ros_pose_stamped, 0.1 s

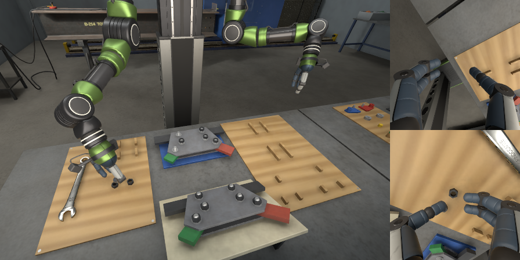R 557 -378 38, 0 0 -100, -80 -60 0, 29, tips 0 -23 129, 12 22 131, -12 23 131. L 349 451 164, -1 0 -100, 83 -56 -1, 55, tips 0 37 146, 12 -35 146, -12 -36 146. Base. Camera 969 -243 537, -74 24 -63, 28 96 4
right_pose: {position: {x: 0.5571, y: -0.3779, z: 0.0383}, orientation: {x: -0.893, y: 0.449, z: 0.000, w: 0.000}}
right_gripper: {position: 0.0289}
right_thumb: {thumb_x: 0.0000, thumb_y: -0.0235, thumb_z: 0.1291}
right_index: {index_x: 0.0115, index_y: 0.0224, index_z: 0.1305}
right_middle: {middle_x: -0.0115, middle_y: 0.0226, middle_z: 0.1307}
left_pose: {position: {x: 0.3490, y: 0.4513, z: 0.1641}, orientation: {x: -0.885, y: -0.466, z: 0.003, w: 0.001}}
left_gripper: {position: 0.0550}
left_thumb: {thumb_x: 0.0000, thumb_y: 0.0366, thumb_z: 0.1457}
left_index: {index_x: 0.0115, index_y: -0.0350, index_z: 0.1462}
left_middle: {middle_x: -0.0115, middle_y: -0.0362, middle_z: 0.1464}
base: {forward: 0.0000, left: 0.0000, turn_left: 0.000}

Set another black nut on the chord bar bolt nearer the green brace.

right_pose: {position: {x: 0.5571, y: -0.3783, z: 0.0255}, orientation: {x: -0.849, y: 0.529, z: 0.000, w: 0.000}}
right_gripper: {position: 0.0291}
right_thumb: {thumb_x: 0.0000, thumb_y: -0.0235, thumb_z: 0.1290}
right_index: {index_x: 0.0115, index_y: 0.0225, index_z: 0.1304}
right_middle: {middle_x: -0.0115, middle_y: 0.0234, middle_z: 0.1306}
left_pose: {position: {x: 0.3490, y: 0.4514, z: 0.1641}, orientation: {x: -0.885, y: -0.466, z: 0.002, w: 0.001}}
left_gripper: {position: 0.0555}
left_index: {index_x: 0.0115, index_y: -0.0353, index_z: 0.1462}
left_middle: {middle_x: -0.0115, middle_y: -0.0363, middle_z: 0.1464}
base: {forward: 0.0001, left: 0.0001, turn_left: 0.000}
